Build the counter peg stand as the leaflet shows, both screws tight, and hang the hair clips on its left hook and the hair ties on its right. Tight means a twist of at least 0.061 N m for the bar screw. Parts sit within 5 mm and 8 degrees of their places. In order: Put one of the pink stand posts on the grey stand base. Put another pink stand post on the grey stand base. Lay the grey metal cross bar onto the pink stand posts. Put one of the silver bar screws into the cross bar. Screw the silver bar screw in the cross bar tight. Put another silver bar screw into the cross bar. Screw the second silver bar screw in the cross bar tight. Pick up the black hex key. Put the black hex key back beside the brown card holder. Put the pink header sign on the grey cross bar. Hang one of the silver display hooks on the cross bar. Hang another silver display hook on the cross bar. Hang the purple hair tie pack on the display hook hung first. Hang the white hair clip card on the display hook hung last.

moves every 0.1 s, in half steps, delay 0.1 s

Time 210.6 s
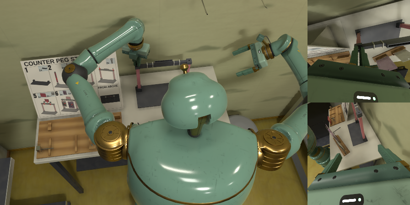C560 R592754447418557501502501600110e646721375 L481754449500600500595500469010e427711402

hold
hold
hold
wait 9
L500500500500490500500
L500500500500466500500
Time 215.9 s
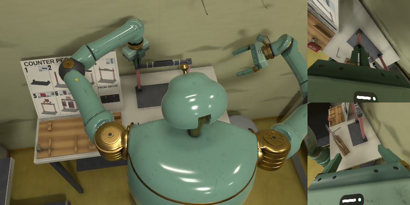C560 R592754447418557501502501600110e646721375 L480754449501600500578500562006e426704401

L500500500500522500500
L498500499500522500500
L499498497500522500500
L501498498500522500500
L500498500500522500500
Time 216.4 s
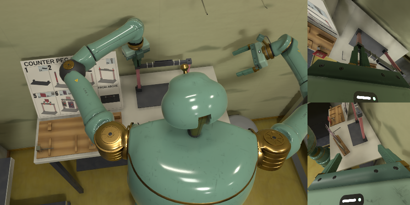C560 R592754447418557501502501600110e646721375 L480754449501600500589500545007e426705401

L500498500500522500500
L499498497502522501500
L499498497502520501500
L500498500500520500500
L500498500500522500500
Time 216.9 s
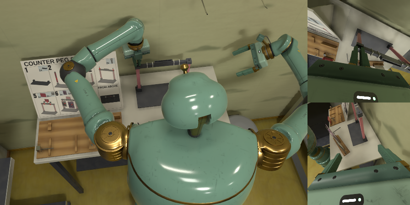C560 R592754447418557501502501600110e646721375 L480754449501600500597499526007e426706401

L501500498500522500500
L499500497500522500500
L501500498500520500500
L500500500500520500500
L500500500500522500500
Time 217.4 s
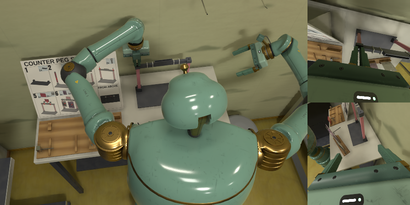C560 R592754447418557501502501600110e646721375 L480754449500600500600500506007e426708401

L501498498500522500500
L501498498500520500500
L500500500500520500500
L500500500500520500500
L499500497500522500500
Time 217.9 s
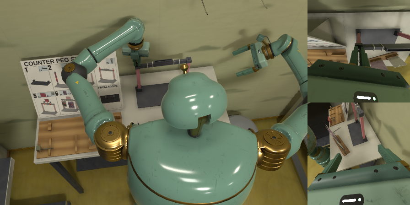C560 R592754447418557501502501600110e646721375 L481754449500600500599500486006e427709402

L499498497500518500500
L500498500500510500500
hold
hold
hold
L501498498500518500500
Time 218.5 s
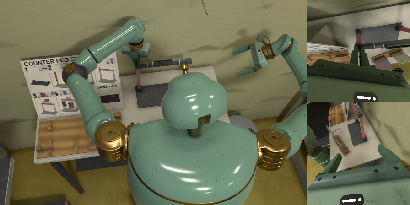C560 R592754447418557501502501600110e646721375 L481754449500600499597500475006e427710402

L501498498500540500500
L501500498500554500500
L501500498500556500500
L501500498500556500500
L500500500501554498500
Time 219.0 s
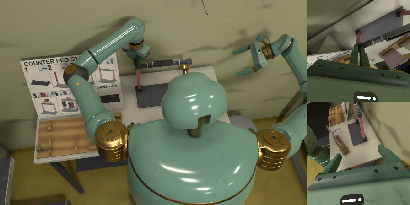C560 R592754447418557501502501600110e646721375 L481754449500600499582500443007e428713402

L500498500501536498500
hold
hold
L499498497500500500514
L499498497500500500507
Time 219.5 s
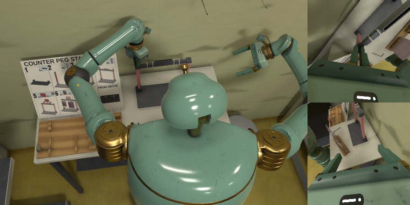C560 R592754447418557501502501600110e646721375 L481754449501600500564499423007e428715402

hold
L500500500
hold
hold
hold
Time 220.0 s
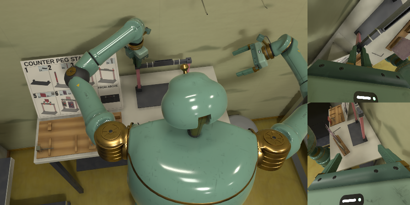C560 R592754447418557501502501600110e646721375 L481754449501600499564499423014e428715402

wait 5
L500500500
L500502500
hold
hold
hold
L501498498500500500486
hold
hold
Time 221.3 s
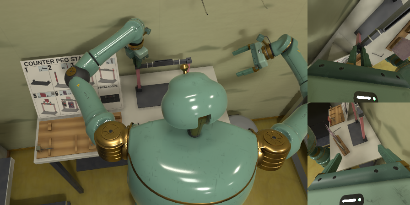C560 R592754447418557501502501600110e646721375 L481755449501600499564499423007e428715402

hold
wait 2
L500500500500504500500
L500500500500510500500
L501500498500514500500
L501500498500514500500
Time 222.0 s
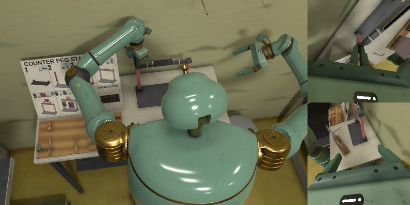C560 R592754447418557501502501600110e646721375 L481755449500600499560499420007e428715402

L501500498500514500500
L500500500500512500500
L500500500500512500500
L500500500500512500500
L499500497500508500500
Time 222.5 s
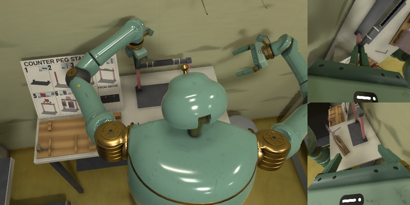C560 R592754447418557501502501600110e646721375 L481755449500600499550499413007e428716402

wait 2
L500500500
hold
L500500500500506500500
L500500500502512501500
L501500498502512501500
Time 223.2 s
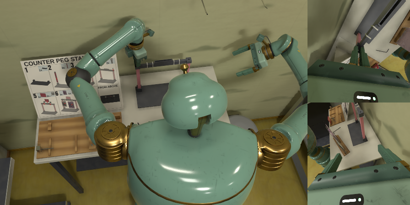C560 R592754447418557501502501600110e646721375 L481755449500600499546499411007e429716402

L499500497500512500500
L498500499498514499500
L500500500500514500500
L501500498500512500500
L501500498500512500500
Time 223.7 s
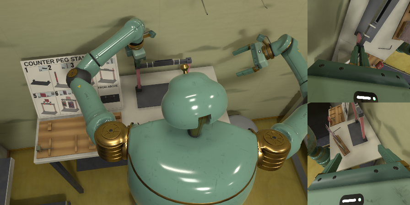C560 R592754447418557501502501600110e646721375 L481755449500600500535500406006e429717402

hold
hold
L498500499500506500500
L498500499500512500500
L500500500500514500500
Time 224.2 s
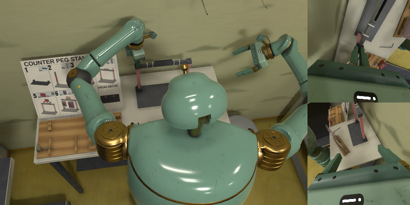C560 R592754447418557501502501600110e646721375 L481755449500600499528499404006e429718402

L500500500500514500500
L501500498500514500500
L501500498500514500500
L501500498500510500500
L500500500500506500500
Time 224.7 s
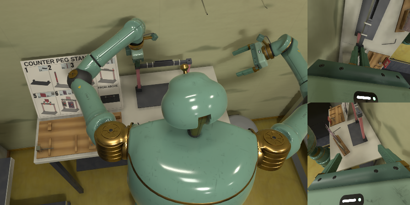C560 R592754447418557501502501600110e646721375 L481755449500600499516499401007e429719402

L498500499500506500500
hold
L501500498500504500500
L501500498500504500500
L501500498500504500500
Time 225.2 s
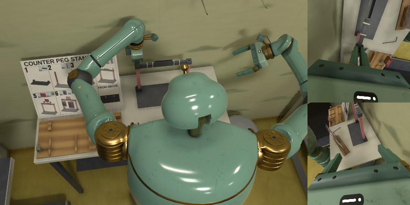C560 R592754447418557501502501600110e646721375 L481755449500600499511499401007e429719402

hold
hold
L498500499500500500514
L498500499500500500511
hold
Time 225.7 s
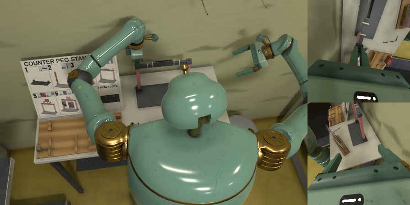C560 R592754447418557501502501600110e646721375 L481755449500600499510499400020e429719402

hold
L501498498
hold
hold
L500486500501496498500
L500474500501490498500
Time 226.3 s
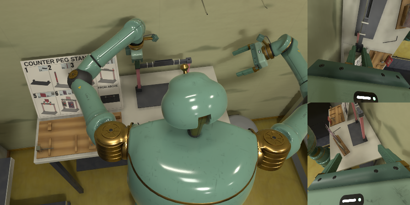C560 R592754447418557501502501600110e646721375 L481755449500600499510499400018e429719402

L501478498500482500500
L499488496500474500500
L500494494500468500500
L499496491500466500500
L497498489500464500500
